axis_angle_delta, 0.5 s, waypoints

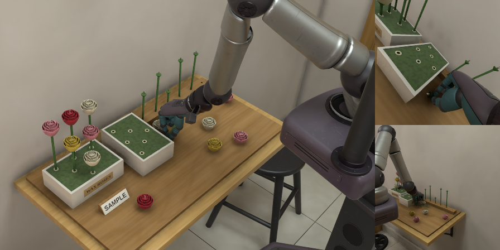R 451 274 819, 6 3 -100, 87 48 7, 0, tips 15 37 125, 16 52 126, 6 44 67, -10 40 60, -21 39 54. Base. Camera -476 985 1848, 58 -49 -65, -59 -80 7

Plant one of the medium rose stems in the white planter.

position: -0.2 -1.5 0.0; thumb: 0.1 0.7 -0.2; index: 0.1 -0.8 -0.3; middle: 0.0 0.1 -0.3; ring: -0.1 0.2 -0.2; little: 0.0 0.2 -0.2
